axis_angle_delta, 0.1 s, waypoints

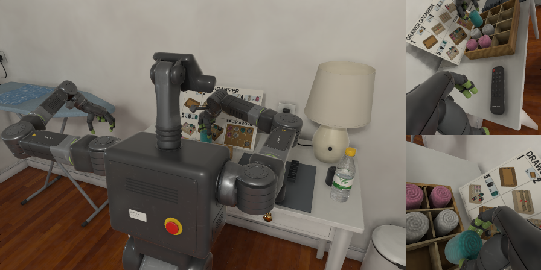R 563 116 131, 0 0 -100, 71 71 0, 45, tips 15 15 124, 24 75 126, 6 75 126, -10 43 56, -22 42 51. L 376 546 167, 0 0 -100, -64 77 0, 61, tips 15 -9 125, 24 -85 126, 6 -85 126, -10 -40 66, -21 -39 60. Camera -473 -321 738, 80 35 -48, 38 -92 -4

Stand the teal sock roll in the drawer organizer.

right position: -0.1 0.0 -2.0; rotation: 0.49 -0.85 0.22 0.1; gripper: 3.1; thumb: 0.1 1.2 -0.1; index: -0.1 -0.7 -0.1; middle: 0.0 -0.6 -0.1; ring: 0.0 0.0 0.0; little: 0.1 -0.1 0.1
left position: 0.0 0.0 0.0; rotation: -0.19 -0.20 0.96 0.1; gripper: 6.2; thumb: 0.0 0.1 0.0; index: 0.0 0.1 0.0; middle: 0.0 -0.1 0.0; ring: 0.0 0.0 0.0; little: 0.0 0.0 -0.1
